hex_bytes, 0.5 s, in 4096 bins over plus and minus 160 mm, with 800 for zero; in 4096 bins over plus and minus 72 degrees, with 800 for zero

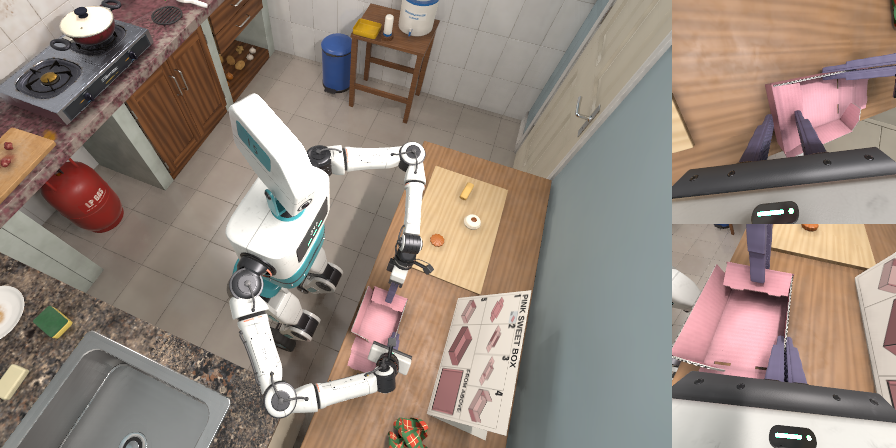R 213 1336 286, 27 74 61, 92 -2 -38, 2. L 204 1304 430, -14 93 -34, -37 -37 -85, 40. Base. Camera 1356, 0 87 49, 100 0 0

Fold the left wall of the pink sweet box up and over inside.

7FA8057FB806804808FFB7FB7C78EBA1B7F5801D41800800800
